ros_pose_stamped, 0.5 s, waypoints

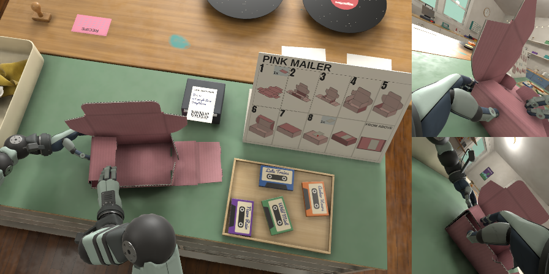R 500 1 62, 42 8 -91, 89 18 42, 42, tips 27 35 102, 18 89 104, 3 90 105, -11 90 102. L 619 64 56, -41 -86 -29, -91 41 7, 65, tips 17 -9 106, 16 -88 105, 4 -87 108, -11 -90 102. Base. Camera 224 -263 1100, 38 0 -92, 1 -100 1
right_pose: {position: {x: 0.5004, y: 0.0012, z: 0.0623}, orientation: {x: 0.618, y: 0.756, z: 0.168, w: 0.138}}
right_gripper: {position: 0.0423}
right_thumb: {thumb_x: 0.0267, thumb_y: 0.0346, thumb_z: 0.1021}
right_index: {index_x: 0.0178, index_y: 0.0890, index_z: 0.1042}
right_middle: {middle_x: 0.0035, middle_y: 0.0901, middle_z: 0.1054}
right_ring: {ring_x: -0.0109, ring_y: 0.0896, ring_z: 0.1023}
left_pose: {position: {x: 0.6186, y: 0.0641, z: 0.0562}, orientation: {x: 0.454, y: -0.663, z: 0.300, w: 0.514}}
left_gripper: {position: 0.0652}
left_thumb: {thumb_x: 0.0169, thumb_y: -0.0095, thumb_z: 0.1056}
left_index: {index_x: 0.0164, index_y: -0.0876, index_z: 0.1047}
left_middle: {middle_x: 0.0042, middle_y: -0.0871, middle_z: 0.1077}
left_ring: {ring_x: -0.0106, ring_y: -0.0899, ring_z: 0.1023}
base: {forward: 0.0000, left: 0.0000, turn_left: 0.000}

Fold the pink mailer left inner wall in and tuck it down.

right_pose: {position: {x: 0.5003, y: 0.0019, z: 0.0615}, orientation: {x: 0.618, y: 0.756, z: 0.167, w: 0.137}}
right_gripper: {position: 0.0310}
right_thumb: {thumb_x: 0.0295, thumb_y: 0.0480, thumb_z: 0.0979}
right_index: {index_x: 0.0183, index_y: 0.0905, index_z: 0.1039}
right_middle: {middle_x: 0.0029, middle_y: 0.0897, middle_z: 0.1045}
right_ring: {ring_x: -0.0110, ring_y: 0.0897, ring_z: 0.1023}
left_pose: {position: {x: 0.6184, y: 0.0641, z: 0.0562}, orientation: {x: 0.454, y: -0.663, z: 0.299, w: 0.514}}
left_gripper: {position: 0.0636}
left_thumb: {thumb_x: 0.0171, thumb_y: -0.0102, thumb_z: 0.1056}
left_index: {index_x: 0.0164, index_y: -0.0872, index_z: 0.1048}
left_middle: {middle_x: 0.0040, middle_y: -0.0862, middle_z: 0.1073}
left_ring: {ring_x: -0.0105, ring_y: -0.0898, ring_z: 0.1024}
